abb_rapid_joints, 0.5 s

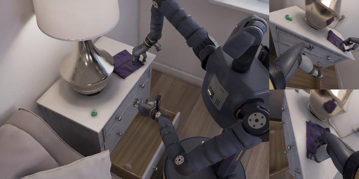R joints -45 124 -52 101 93 47 22, 284 -595 762, 2 0 -100, 100 3 2, 23, tips 15 20 124, 15 73 125, 6 44 75, -10 41 66, -21 39 59. L joints 54 1 -104 89 6 -25 135, 331 -287 761, -42 -78 -47, -91 39 17, 96, tips 15 12 123, 24 -106 124, 6 -106 125, -10 -40 66, -21 -39 59. Torso joints 634. Camera 692 662 2007, -19 -63 -75, -96 28 1
T_ROB_R: MoveAbsJ [-44.7,123.8,-52.2,100.5,93.5,46.6,22.2], vmax, fine, tool0;
T_ROB_R: g_MoveTo 22.9;
T_ROB_R: Set_thumb [14.9,20.3,124.0];
T_ROB_R: Set_index [15.3,72.7,125.2];
T_ROB_R: Set_middle [6.1,43.7,74.6];
T_ROB_R: Set_ring [-10.1,40.7,66.2];
T_ROB_R: Set_little [-21.1,38.9,59.4];
T_ROB_L: MoveAbsJ [54.4,1.0,-104.2,88.7,6.2,-24.6,134.9], vmax, fine, tool0;
T_ROB_L: g_MoveTo 96.0;
T_ROB_L: Set_thumb [14.8,12.1,122.9];
T_ROB_L: Set_index [24.0,-105.7,124.3];
T_ROB_L: Set_middle [6.1,-106.4,125.4];
T_ROB_L: Set_ring [-9.5,-39.9,65.7];
T_ROB_L: Set_little [-20.9,-38.8,59.2];
Set_torso [634.2];

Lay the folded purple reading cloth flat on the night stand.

T_ROB_R: MoveAbsJ [-45.2,122.5,-51.1,99.8,93.5,46.0,21.6], vmax, fine, tool0;
T_ROB_R: Set_thumb [15.0,20.2,124.0];
T_ROB_R: Set_index [15.5,72.5,125.1];
T_ROB_R: Set_middle [6.8,43.8,74.3];
T_ROB_R: Set_ring [-10.1,40.8,66.3];
T_ROB_R: Set_little [-21.5,38.8,59.1];
T_ROB_L: Set_thumb [15.6,12.3,122.9];
T_ROB_L: Set_index [24.0,-105.7,124.5];
T_ROB_L: Set_middle [6.2,-106.6,125.4];
T_ROB_L: Set_ring [-9.6,-39.8,65.7];
T_ROB_L: Set_little [-20.6,-38.8,59.2];
